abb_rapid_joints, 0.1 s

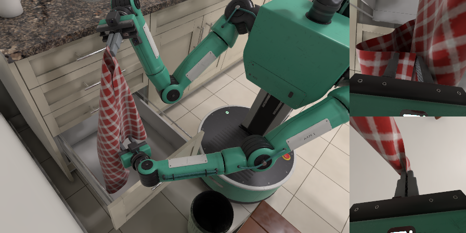R joints 45 8 27 115 60 -100 -5, 623 -313 961, 74 66 -13, -59 73 33, 2. L joints 50 -17 -46 31 100 -62 -93, 619 -294 545, -20 -93 -32, 98 -21 0, 36. Torso joints 369. Camera 911 163 1353, -51 -40 -76, -71 70 11
T_ROB_R: MoveAbsJ [44.7,8.5,26.5,115.3,60.4,-99.6,-5.3], vmax, fine, tool0;
T_ROB_R: g_MoveTo 2.4;
T_ROB_L: MoveAbsJ [50.4,-17.4,-46.2,30.6,100.1,-62.0,-92.8], vmax, fine, tool0;
T_ROB_L: g_MoveTo 36.0;
Set_torso [368.6];

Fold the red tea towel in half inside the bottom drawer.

T_ROB_R: MoveAbsJ [44.7,8.5,26.6,115.3,60.5,-99.5,-5.4], vmax, fine, tool0;
T_ROB_R: g_MoveTo 0.0;
T_ROB_L: MoveAbsJ [50.3,-17.4,-46.3,30.8,100.1,-61.9,-92.7], vmax, fine, tool0;
